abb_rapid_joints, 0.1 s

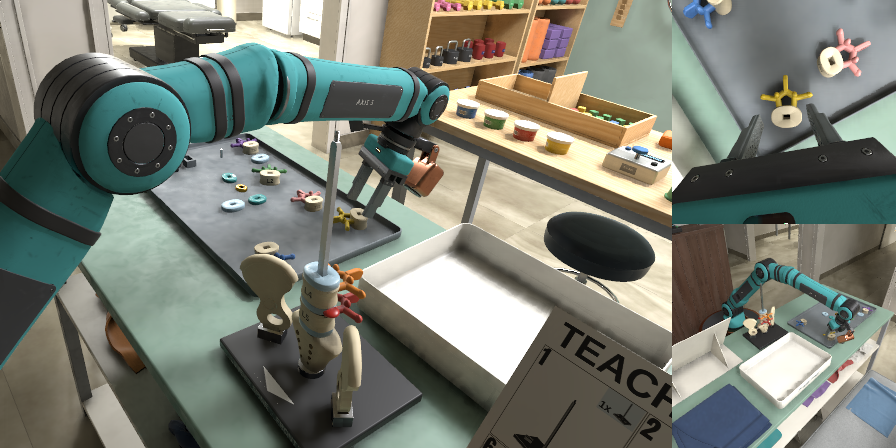R joints -8 38 62 9 101 23, 924 162 814, -38 10 -92, 26 97 0, 61. Camera 337 -446 1268, 56 65 -52, 79 -60 10
MoveAbsJ [-8.5,38.5,61.5,8.8,100.8,23.5], vmax, fine, tool0;
g_MoveTo 61.2;

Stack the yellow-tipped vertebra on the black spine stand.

MoveAbsJ [-8.5,38.5,61.6,8.8,100.7,23.6], vmax, fine, tool0;
